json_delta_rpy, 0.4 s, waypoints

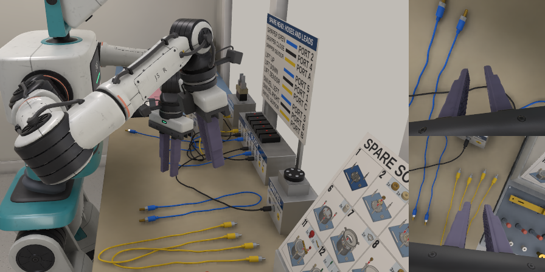R 406 -351 1099, 19 5 -98, 25 -97 0, 23. L 327 -84 921, -6 -4 -100, -63 77 1, 27. Base. Camera 270 -1067 1497, 14 89 -43, 99 -15 1

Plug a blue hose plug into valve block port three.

{"right": {"position": {"x": 0.0, "y": -0.1, "z": 0.1}}, "left": {"position": {"x": -50.3, "y": -63.0, "z": -6.2}, "rotation": {"roll": -0.8, "pitch": 0.3, "yaw": -28.1}}}
